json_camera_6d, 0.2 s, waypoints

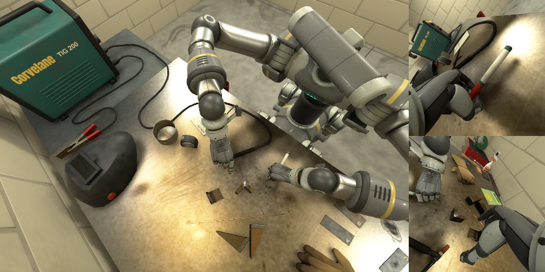R 72 77 614, 9 42 91, 25 87 -42, 51, tips 13 -3 104, 13 85 105, 5 37 62, -9 34 56, -18 33 50. L 275 159 723, -3 53 85, 74 58 -34, 0, tips 16 -33 89, 16 -42 90, 5 -37 53, -9 -36 48, -18 -35 43. Camera 745, -9 -42 -90
{"right": {"position": [0.072, 0.077, 0.614], "rotation": [0.965, -0.260, 0.024, 0.245, 0.872, -0.425], "gripper": 0.051, "thumb": [0.013, -0.003, 0.104], "index": [0.013, 0.085, 0.105], "middle": [0.005, 0.037, 0.062], "ring": [-0.009, 0.034, 0.056], "little": [-0.018, 0.033, 0.050]}, "left": {"position": [0.275, 0.159, 0.723], "rotation": [0.673, -0.619, 0.405, 0.739, 0.582, -0.339], "gripper": 0.000, "thumb": [0.016, -0.033, 0.089], "index": [0.016, -0.042, 0.090], "middle": [0.005, -0.037, 0.053], "ring": [-0.009, -0.036, 0.048], "little": [-0.018, -0.035, 0.043]}}

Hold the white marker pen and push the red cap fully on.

{"right": {"position": [0.075, 0.089, 0.612], "rotation": [0.965, -0.261, 0.024, 0.246, 0.872, -0.424], "gripper": 0.037, "thumb": [0.013, 0.008, 0.092], "index": [0.013, 0.075, 0.097], "middle": [0.005, 0.036, 0.063], "ring": [-0.009, 0.034, 0.056], "little": [-0.018, 0.033, 0.050]}, "left": {"position": [0.275, 0.159, 0.723], "rotation": [0.674, -0.619, 0.405, 0.739, 0.583, -0.339], "gripper": 0.018, "thumb": [0.014, -0.017, 0.090], "index": [0.014, -0.061, 0.092], "middle": [0.005, -0.037, 0.059], "ring": [-0.009, -0.034, 0.052], "little": [-0.017, -0.033, 0.049]}}
